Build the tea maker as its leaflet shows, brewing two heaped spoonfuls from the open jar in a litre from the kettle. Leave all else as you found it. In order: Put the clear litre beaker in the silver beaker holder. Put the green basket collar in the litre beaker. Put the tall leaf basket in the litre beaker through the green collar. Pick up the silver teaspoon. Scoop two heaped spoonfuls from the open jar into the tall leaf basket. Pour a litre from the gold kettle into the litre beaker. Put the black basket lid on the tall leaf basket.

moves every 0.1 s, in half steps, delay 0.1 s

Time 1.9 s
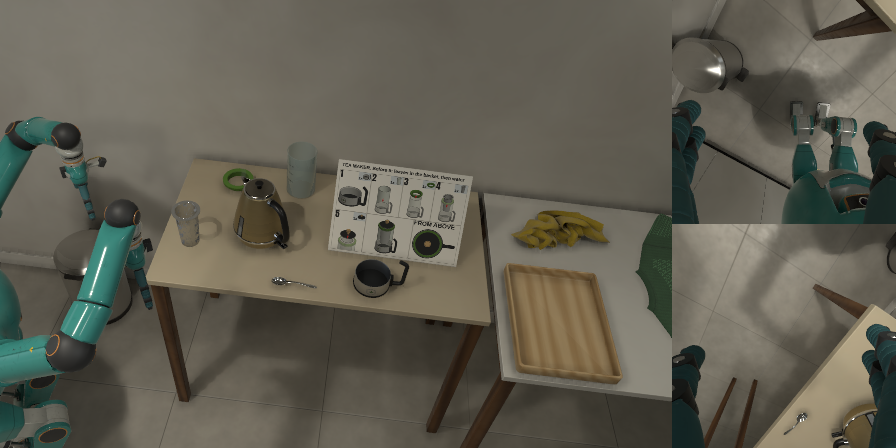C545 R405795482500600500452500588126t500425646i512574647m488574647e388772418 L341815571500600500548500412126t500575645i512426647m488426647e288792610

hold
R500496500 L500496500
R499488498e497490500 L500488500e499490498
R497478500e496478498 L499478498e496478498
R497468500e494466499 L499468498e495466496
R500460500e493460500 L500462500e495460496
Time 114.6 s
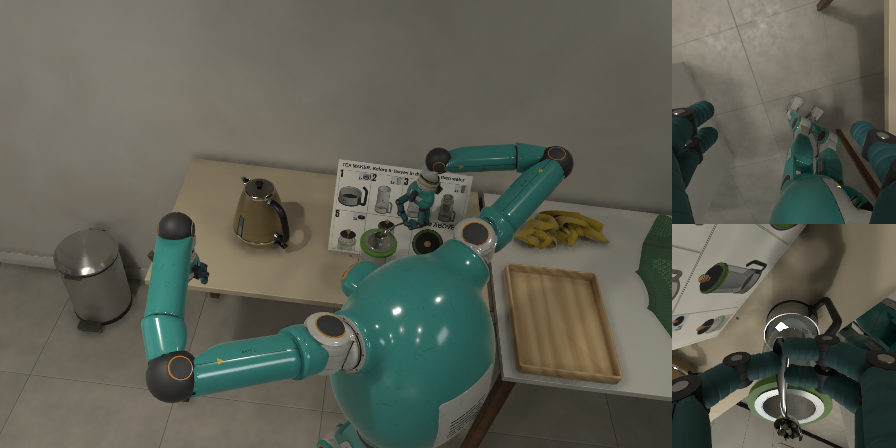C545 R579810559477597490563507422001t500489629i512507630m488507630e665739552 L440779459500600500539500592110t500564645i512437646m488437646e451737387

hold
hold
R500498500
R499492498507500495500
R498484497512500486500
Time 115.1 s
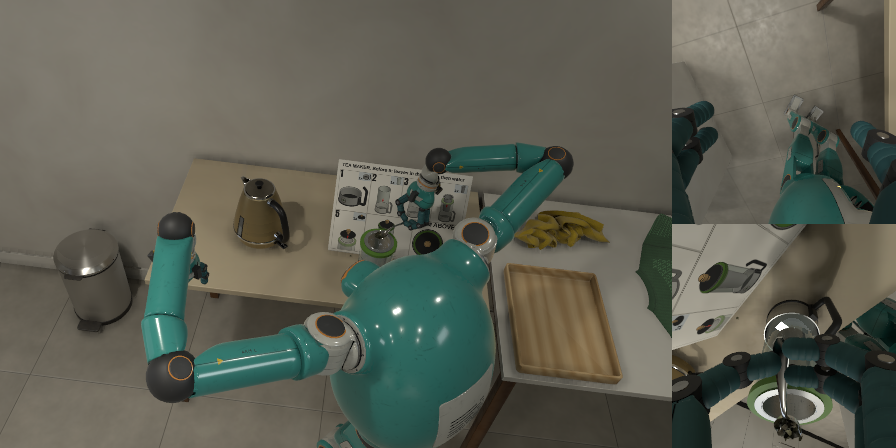C545 R579810559477597490563507422001t500489629i512507630m488507630e665739552 L440779459500600500539500592110t500564645i512437646m488437646e451737387

R495474493520500479500
R494468495523500474500e452480533
R494468495523500474500
R492470496523500474500
R495472493524500471500
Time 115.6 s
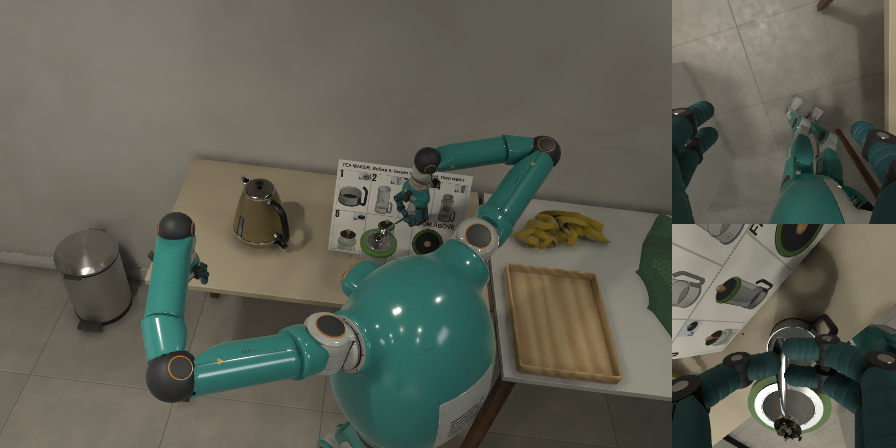C545 R578803559495600507564509424001t500489629i512507630m488507630e655735559 L440779459500600500539500592110t500564645i512437646m488437646e451737387

R494472492525500473500
R489474491525500473500
R485478489522500472500
R484482487522500472500
R485482489524500471500
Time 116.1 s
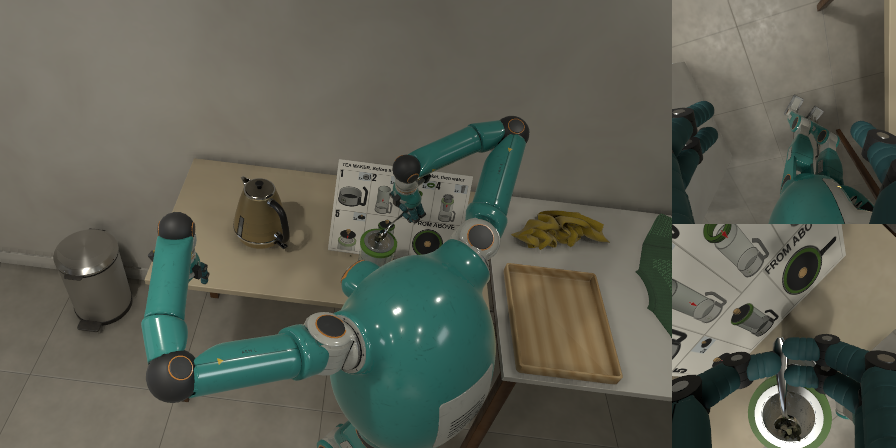C545 R577796557520594529567509426001t500489629i512507630m488507630e633728568 L440779459500600500539500592110t500564645i512437646m488437646e451737387

R485482489524500471500e392468502
R485482489522498472500e396462487
R485484489522500472500e398458476
R485488486522500472500e398460469
R482490485522500475500e399464460
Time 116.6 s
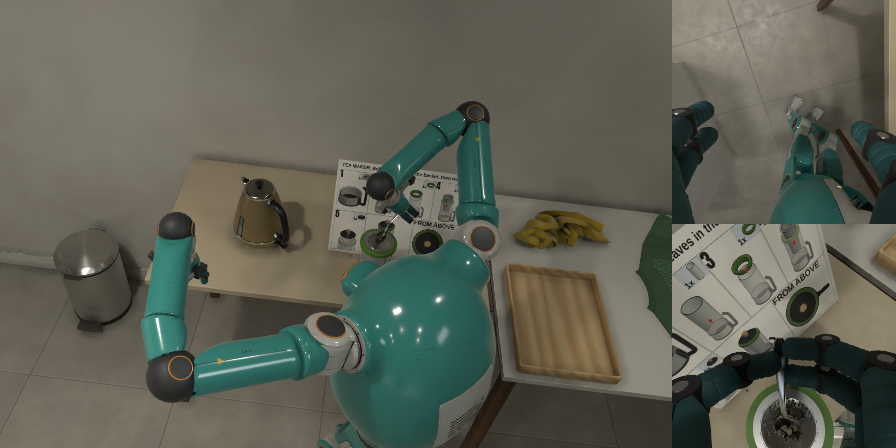C545 R573791554542577548569507428001t500489629i512507630m488507630e605718567 L440779459500600500539500592110t500564645i512437646m488437646e451737387

R479490483520500476500e402470454
R479492480520500476500e403472445
R481494479520500476500e405478437
R481496479520500476500e411484435
R479494480518500477500e418488431
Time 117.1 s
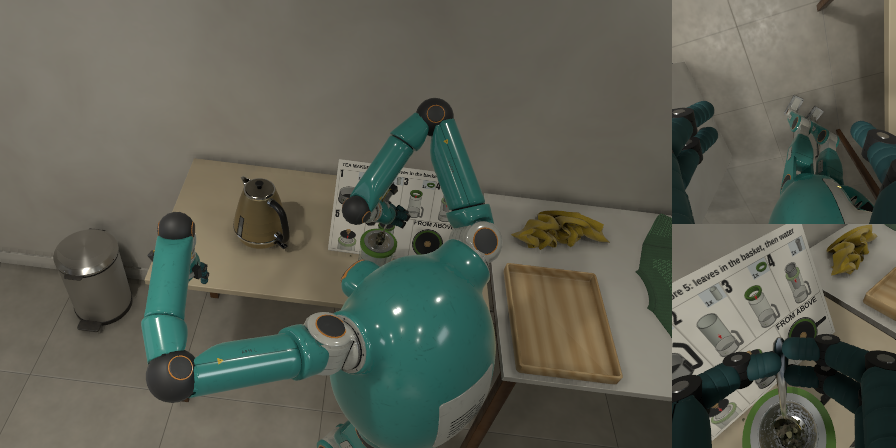C545 R568788550558554562571505429001t500489629i512507630m488507630e578710554 L440779459500600500539500592110t500564645i512437646m488437646e451737387

R480494482518500477500e422494427
R481496484518500477500e428502428
R484494484518500480500e440500427
R488496486513500484500e453504440
R493498493e475502464
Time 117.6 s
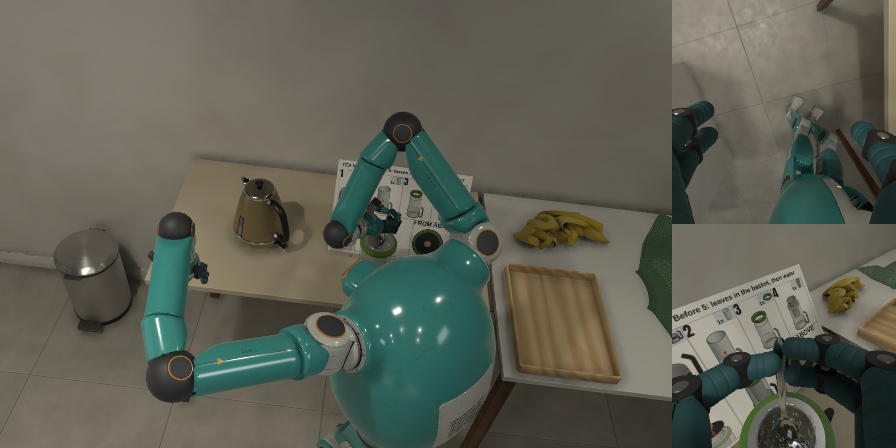C545 R563786545567529569571503430001t500489629i512507630m488507630e558709534 L440779459500600500539500592110t500564645i512437646m488437646e451737386

R497500500503500498500e491500487
hold
R501498502498500501500
R505496504493500507500e519478496
R511490509488500514500
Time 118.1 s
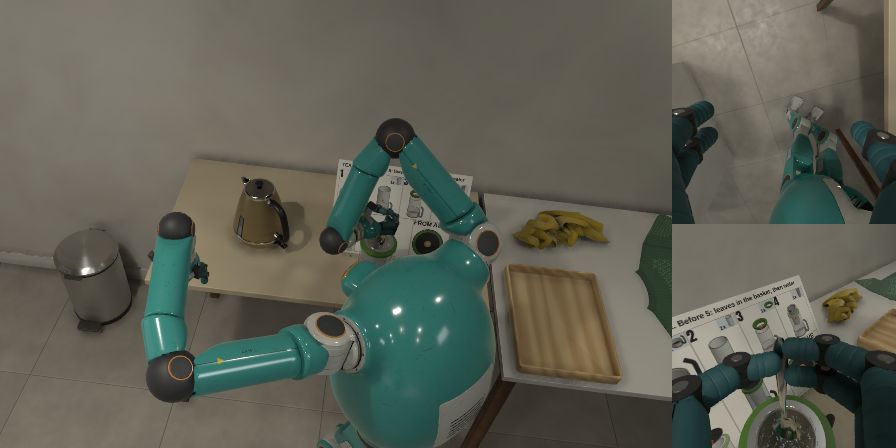C545 R563786545568524570571502430001t500489629i512507630m488507630e555709530 L440779459500600500539500592110t500564645i512437646m488437646e451737387

R519486513482500520500
R525486519478500525500
R525482522479500527500
R524480520479500527500e606474550
R523482518477500526500e614482552
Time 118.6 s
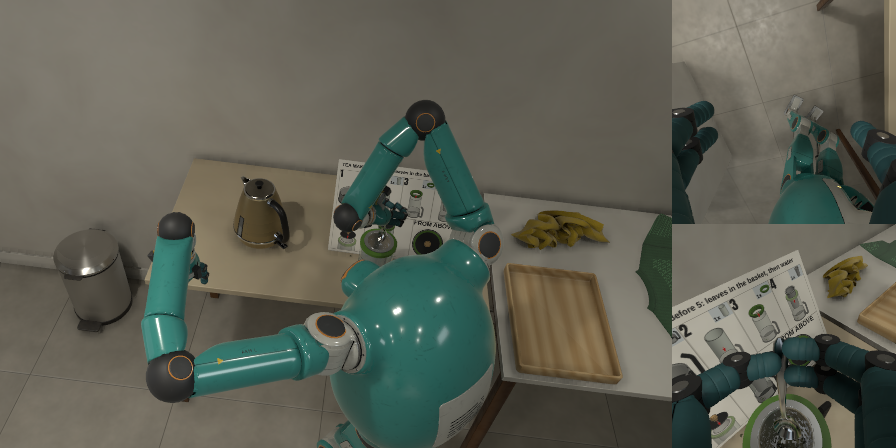C545 R567783549561547564571505429001t500489629i512507630m488507630e573698537 L440779459500600500539500592110t500564645i512437646m488437646e451737387

R524484520478500525500e611490544
R520488518483500521500
R513488515489500515500
R509494509493500507500
hold
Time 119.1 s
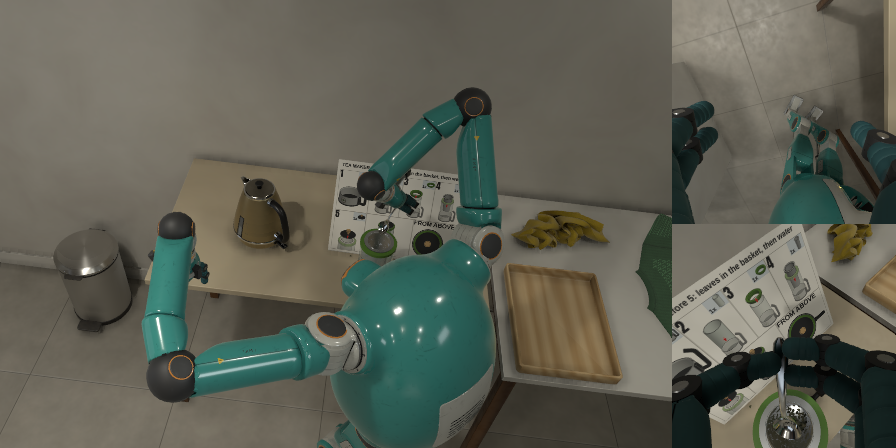C545 R573779553548570553569507428001t500489629i512507630m488507630e602696548 L440779459500600500539500592110t500564645i512437646m488437646e451737387

hold
hold
R485494496500502503500
R469490490496506508500
R449496482495512513500
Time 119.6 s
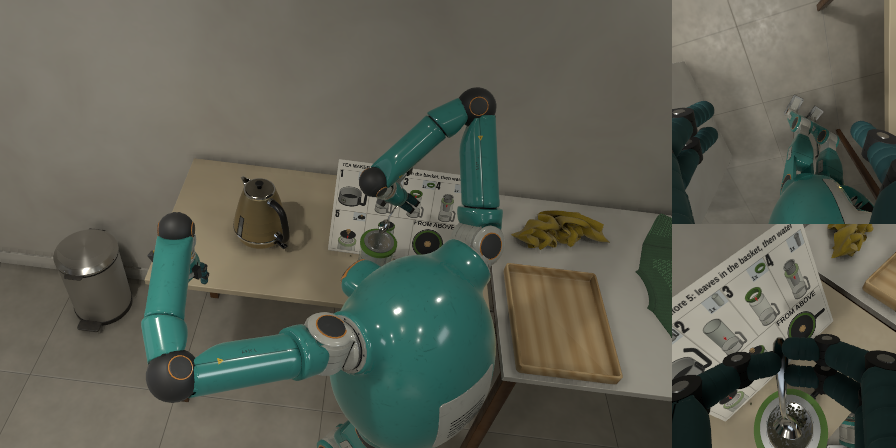C545 R572778553547571553569507428001t500489629i512507630m488507630e601696547 L440779459500600500539500592110t500564645i512437646m488437646e451737387

R431506475493516517500
R421526470489520522500
R418542470488522525500e442514497
R421554470488522525500
R423560471489522527500
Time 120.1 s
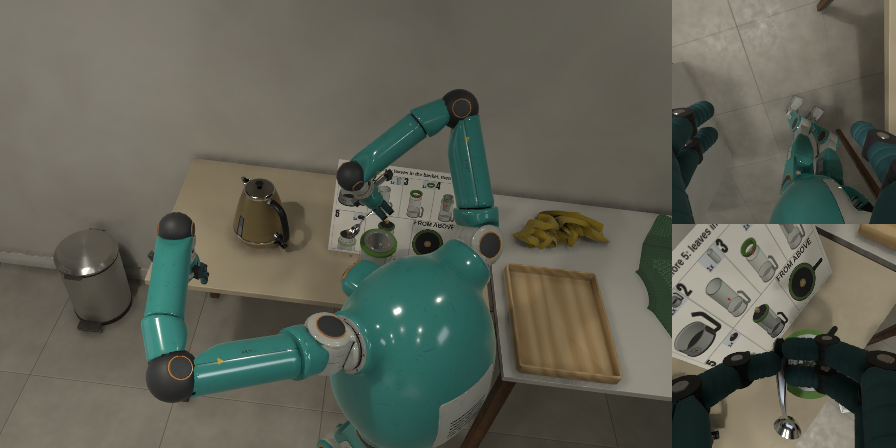C545 R553783546542582540555512417001t500489629i512507630m488507630e590698546 L440779459500600500539500592110t500564645i512437646m488437646e451737387

R429566472489522527500
R436576474489522527500
R440580476488522528500
R441580478488522528500
R442580480489522527500
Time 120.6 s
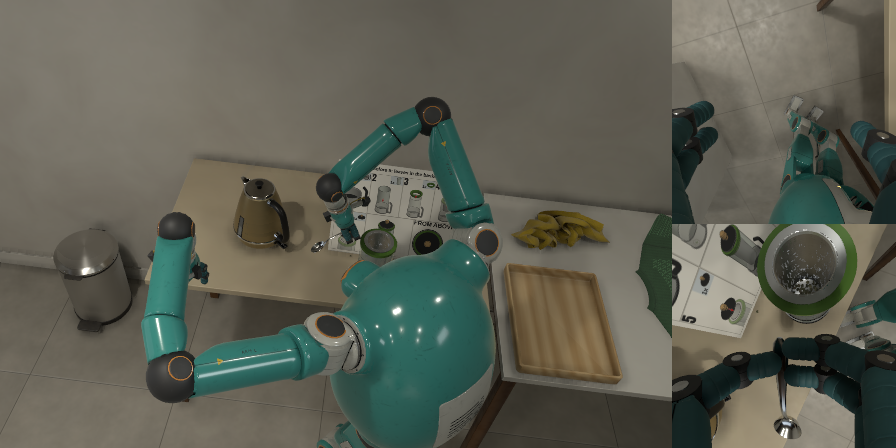C545 R534802538527593524533514407000t500489629i512507630m488507630e576707549 L440779459500600500539500592110t500564645i512437646m488437646e451737387

R446582482488522525500
R450586484487522526500e469542512
R454588486488522528500e471544511
R458592493489522527500
R464600498489522527500i500498500m500498500
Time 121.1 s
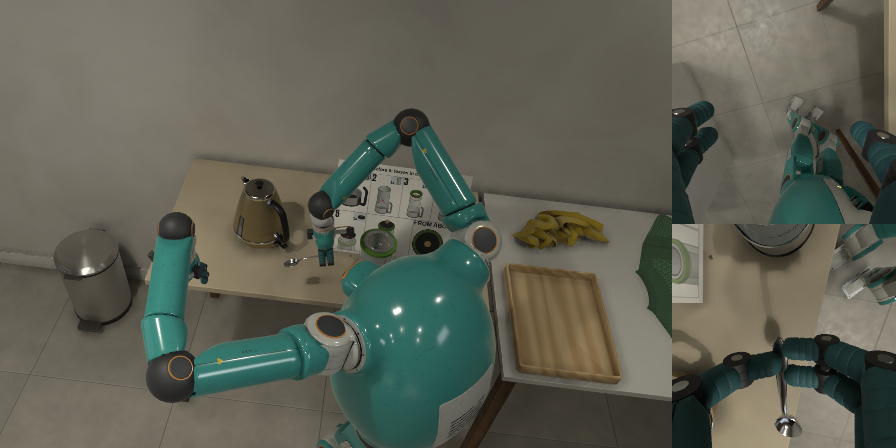C545 R519825533508599510510509401000t500490629i512507629m488507630e566718552 L440779459500600500539500592110t500564645i512437646m488437646e451737386

R474596508490520524500
R485588513490516521500
R494572512494512516500
R500556507
R501542504500502503500
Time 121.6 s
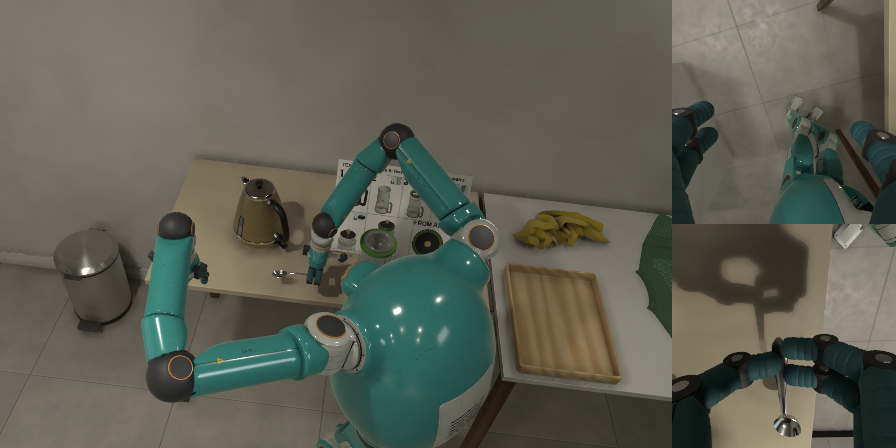C545 R512849534489599501492500400000t500490629i512506630m488506630e560733556 L440779459500600500539500592110t500564645i512437646m488437646e451737387

R498534501
R498526501
R500522500
R501520502
R501518502
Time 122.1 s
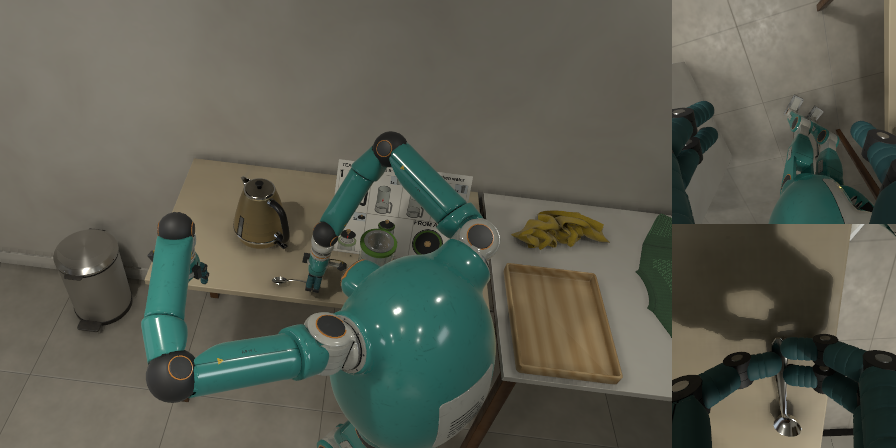C545 R512858535488599501491500400000t500490629i512506630m488506630e557740557 L440779459500600500539500592110t500564645i512437646m488437646e451737387

R501512502
hold
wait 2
Ri500500499
Rt500496500i500506500m500506501
Rt500490501i500514501m500513501
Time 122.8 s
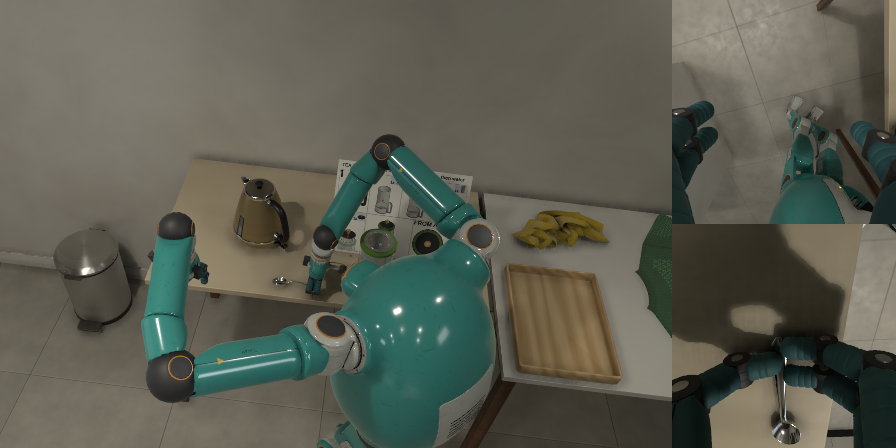C545 R512861535488599501491500400000t500490629i512506630m488506630e556742557 L440779459500600500539500592110t500564645i512437646m488437646e451737387

Rt500487502i500515501m500514501
Rt500488501m500511500
Rt500491501
Rm500503500
Rt500497500
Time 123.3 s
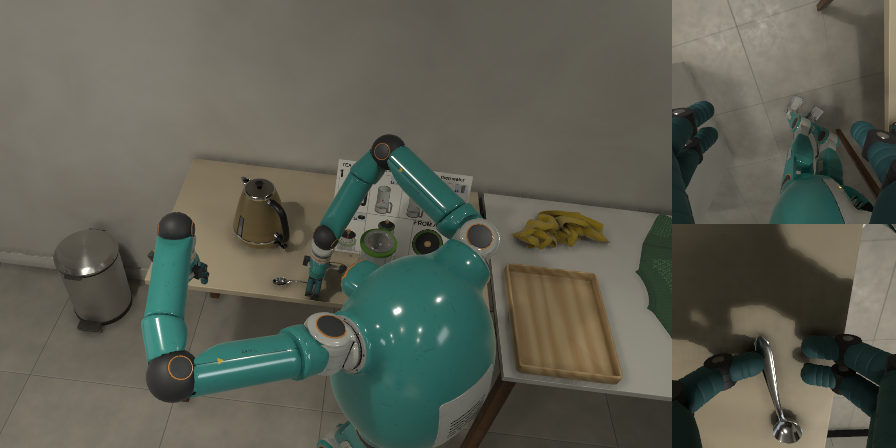C545 R513861535488599501491500400028t500476630i512521631m488520630e556742557 L440779459500600500539500592110t500564645i512437646m488437646e451737387

Rt500499499
Rt500501499
hold
Rt500502499
R500490500t500502499
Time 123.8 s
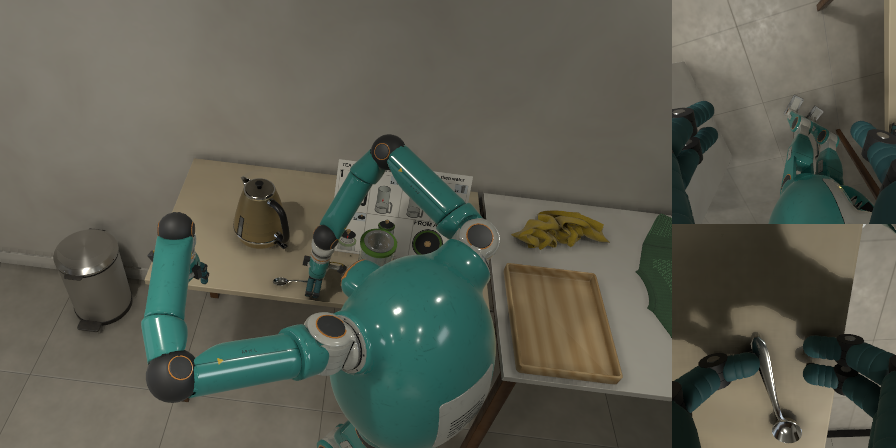C545 R512861535488599501491500400031t500474630i512522631m488521630e556742557 L440779459500600500539500592110t500564645i512437646m488437646e451737387

R500476500t500503500
R500462503
R500452503
R498448504498500504500
R496448508494500509500
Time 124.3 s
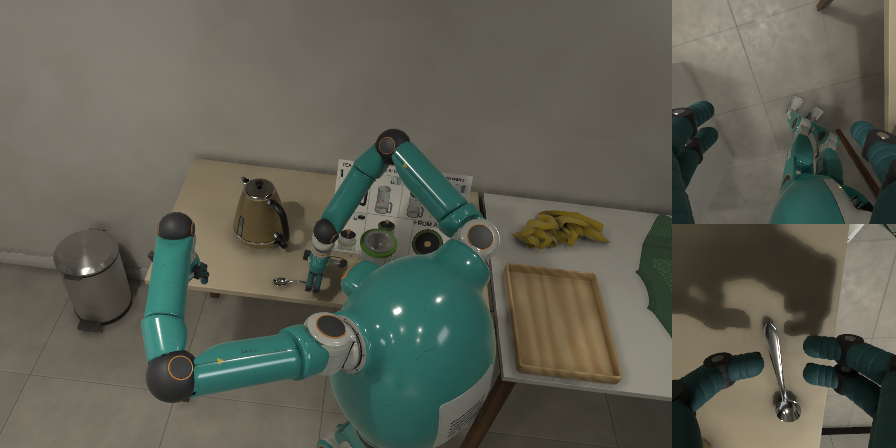C545 R512852535488599501491500400028t500477629i512522631m488521630e561734558 L440779459500600500539500592110t500564645i512437646m488437646e451737387

R493446515489498512500
R486438522485498518500
R481434528482498523500
R481436528480498524500
R481438525482496523500
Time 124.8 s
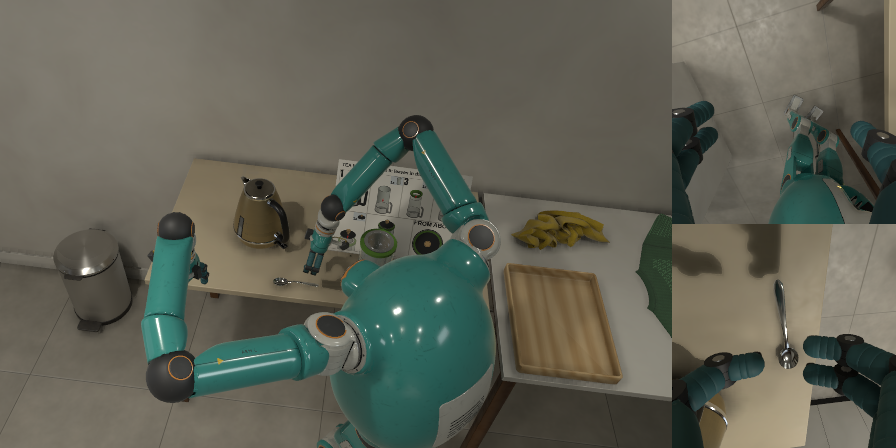C545 R509837539474596490493488401028t500477629i512522631m488522630e575730565 L440779459500600500539500592110t500564645i512437646m488437646e451737387

R483438524482496523500
R487446519485498520500
R489462515489500515500
R491478509494500509500
hold
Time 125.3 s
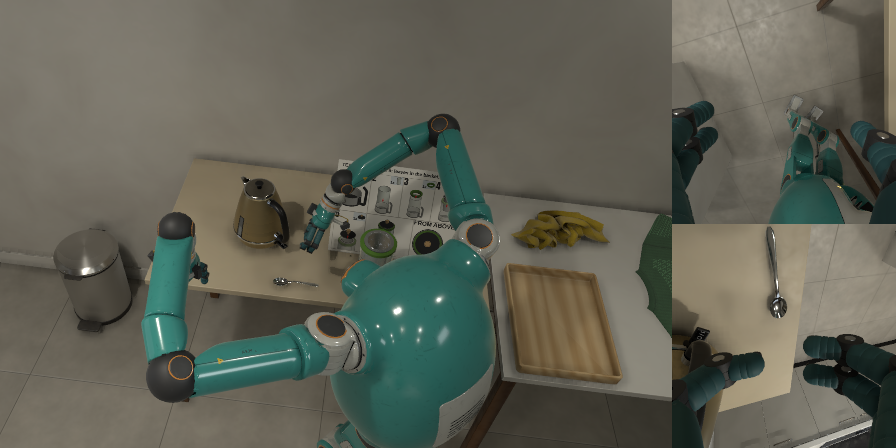C545 R505822545457587476499473404028t500477629i512522631m488522630e593735573 L440779459500600500539500592110t500564645i512437646m488437646e451737386

R499498498498498501500
hold
hold
hold
hold
B500501499
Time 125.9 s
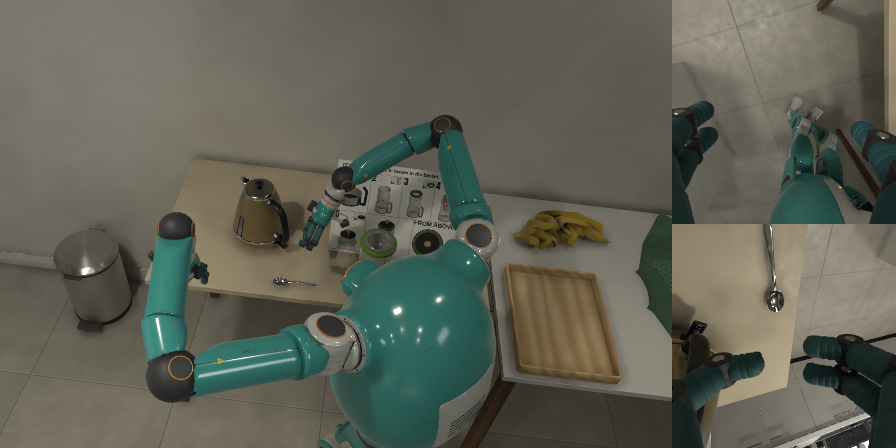C545 R504821545456586475500472404028t500477629i512522631m488522630e594736574 L440779459500600500539500592110t500564645i512437646m488437646e451737387

B500503497
B500505495
B499507494
B499508493
B499509492
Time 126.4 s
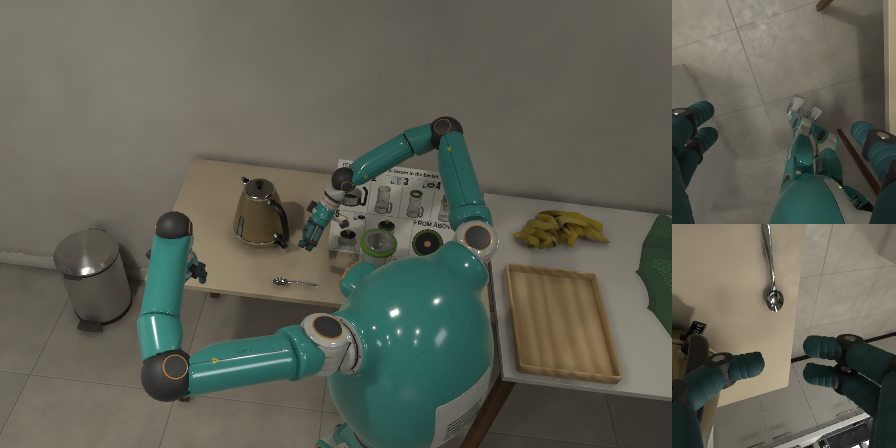C545 R504821544456586475499472404028t500477629i512522631m488522630e594736572 L439779459500600500541500591110t500564645i512437646m488437646e448737387

B500511490
B500513489
R498500501 B499514488
B499516486
B499517484
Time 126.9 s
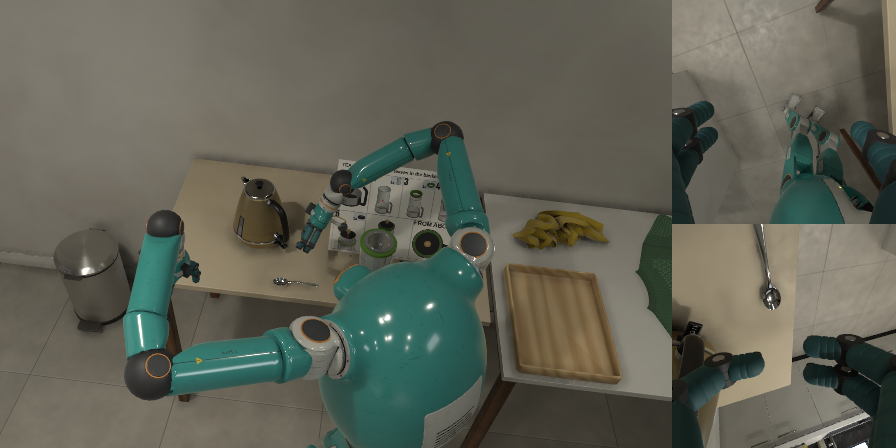C545 R502821543455586477495472404028t500477629i512522631m488522630e594736567 L434779460500600500544500590110t500564645i512437646m488437646e441737387

B499518483
B499520482
B499522481
B499523480
B499524479
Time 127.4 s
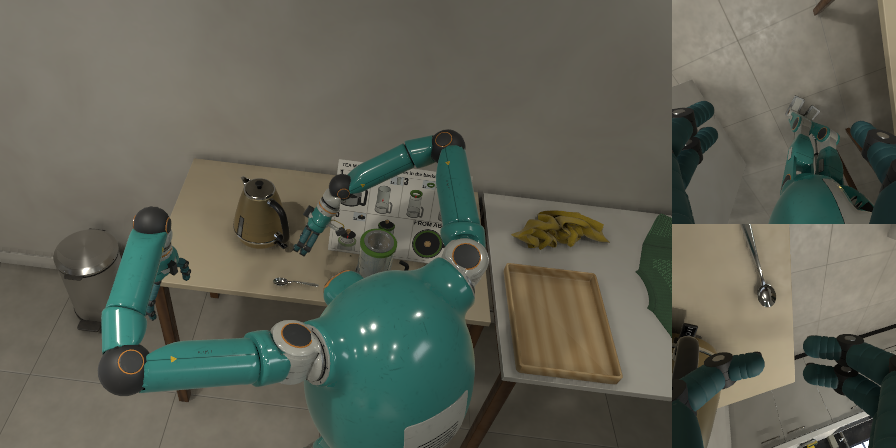C545 R501821540453586480488472405028t500477629i512522631m488522630e594736558 L427779462500600500550500586110t500564645i512437646m488437646e429737389

B499525477
B499526476
B499528475
B499529474
B499530473
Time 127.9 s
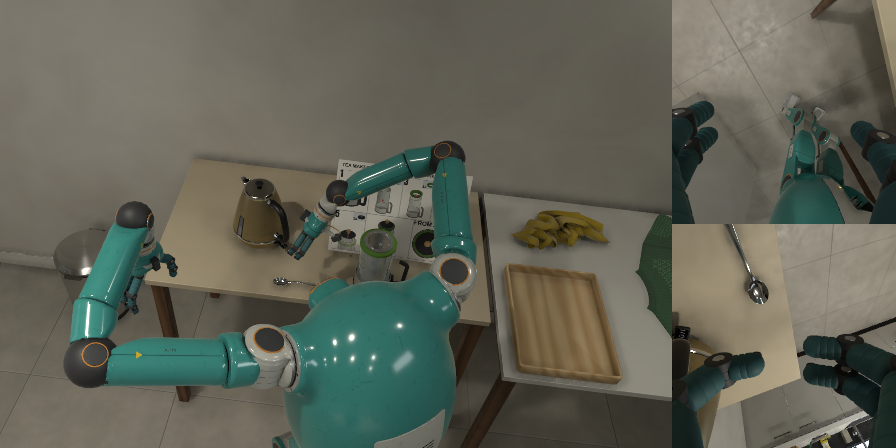C545 R498821536452586484480472406028t500477629i512522631m488522630e592736546 L417779465500600500558500582110t500564645i512437646m488437646e414737392

B498531472
B498533471
B499534470
B499534469
B499535468
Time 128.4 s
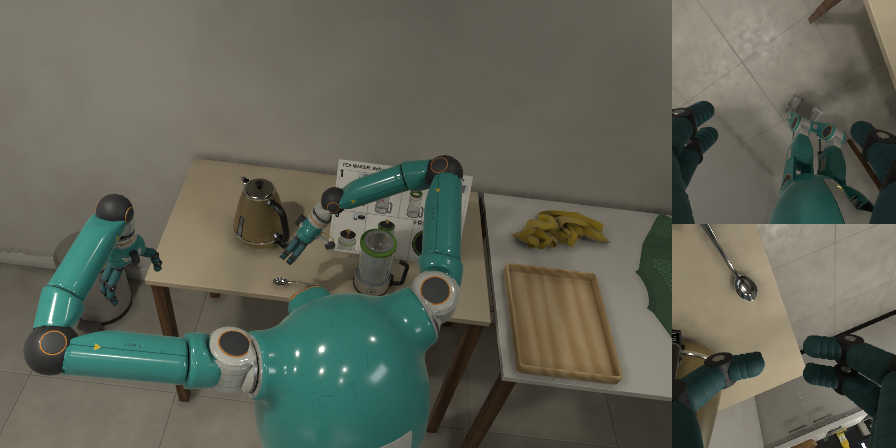C545 R493821532450586490470472409028t500477629i512522631m488522630e589736532 L406779470500600500566500575110t500564645i512437646m488437646e395737397

B499536468
B499537467
B498537466
B498538466
B499539466
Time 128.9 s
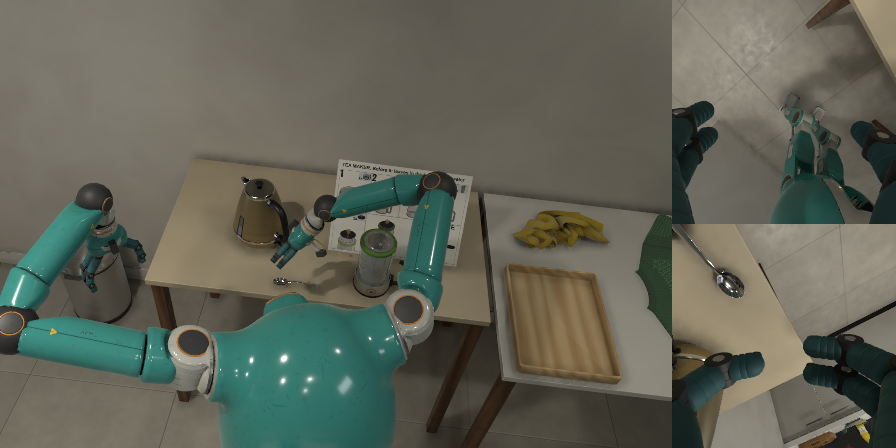C545 R488821528450586496459472413028t500477629i512522631m488522630e583736516 L393779477500600500575500566110t500564645i512437646m488437646e374737407

B499539465
B499539464
B499540463
B498541464
B498541464
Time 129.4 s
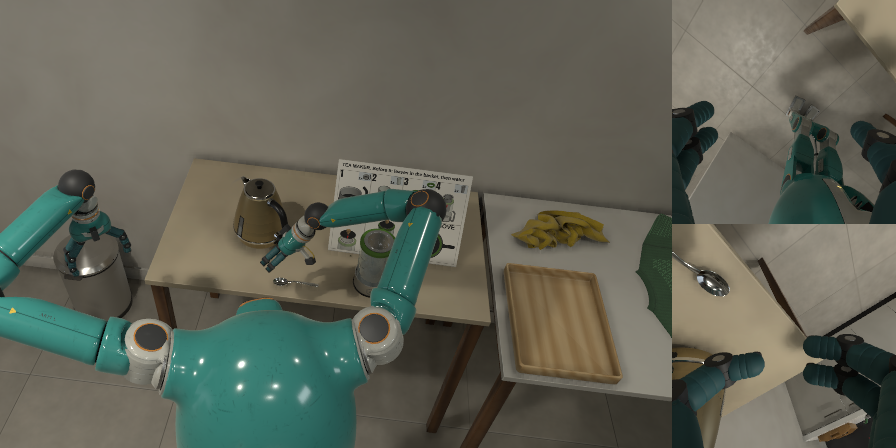C545 R482821524449586503447472420028t500477629i512522631m488522630e574736500 L382779487500600500583500555110t500564645i512437646m488437646e353737419

B499541463
B499541462
B499542463
B499542463
B498541463
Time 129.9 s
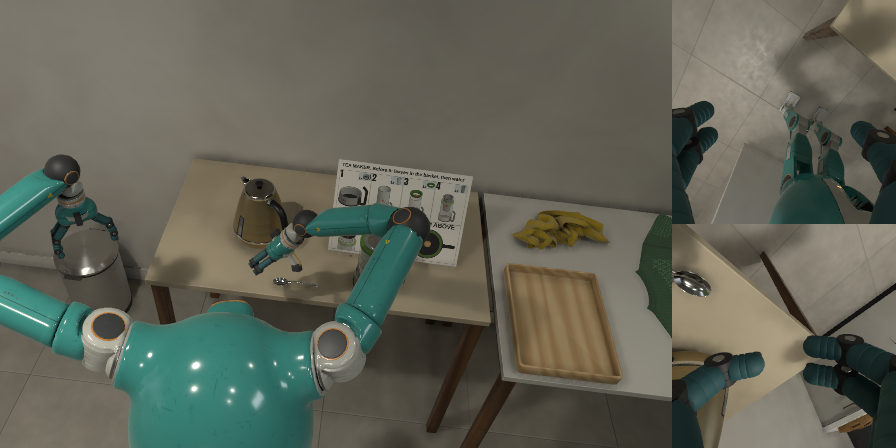C545 R475821521450586510437472428028t500477629i512522631m488522630e563736484 L370779498500600500590500543110t500564645i512437646m488437646e332737435

B498541462
B499541463
B499541463
B499541463
B499541463
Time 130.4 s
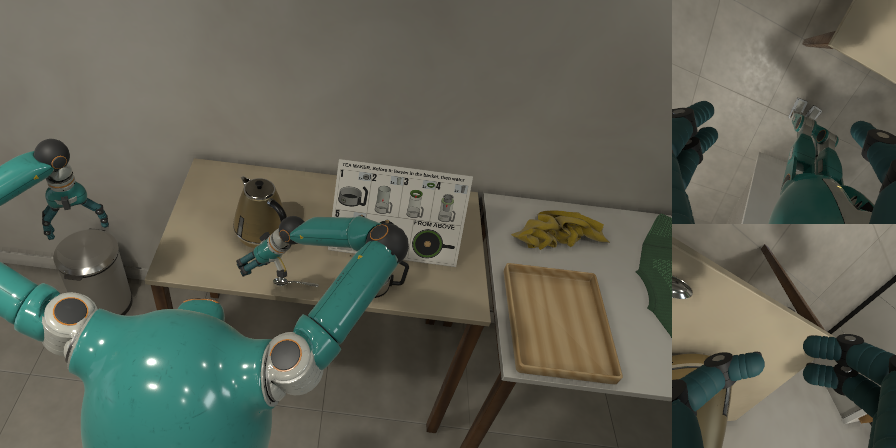C545 R468821519452586517427472437028t500477629i512522631m488522630e550736470 L361779511500600500595500530110t500564645i512437646m488437646e315737454

B498541464
B498540465
B499539465
B499538465
B499538466
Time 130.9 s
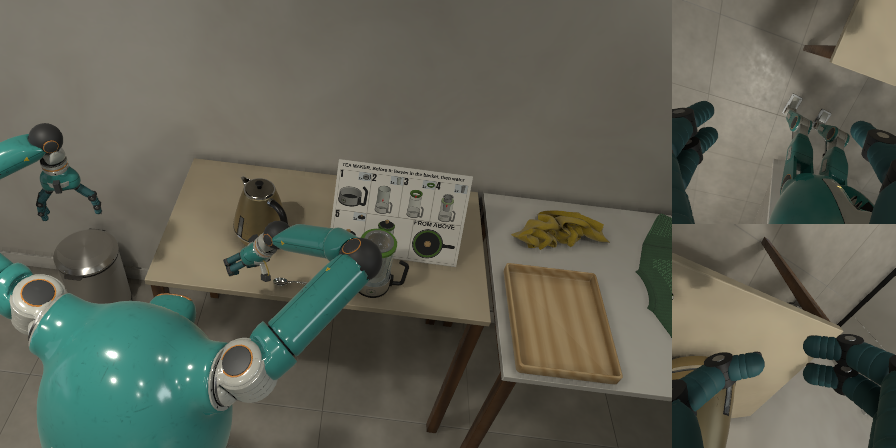C545 R461821518455586523419472448028t500477629i512522631m488522630e535736458 L354779524500600500599500517110t500564645i512437646m488437646e300737475

B498538467
B498537467
B499536467
B499535468
B499534470
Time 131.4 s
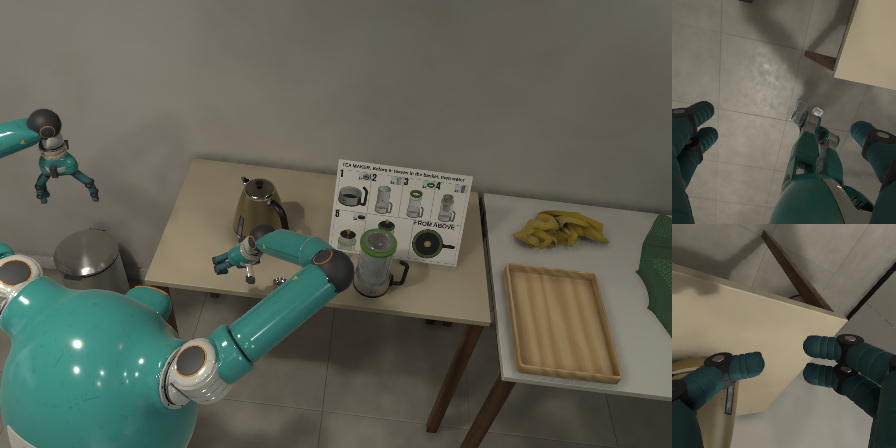C545 R454821518458586529414472458028t500477629i512522631m488522630e520736449 L349779538500600500600500504110t500564645i512437646m488437646e289737495

B499533471
B499532471
B498531472
B498530473
B499529474
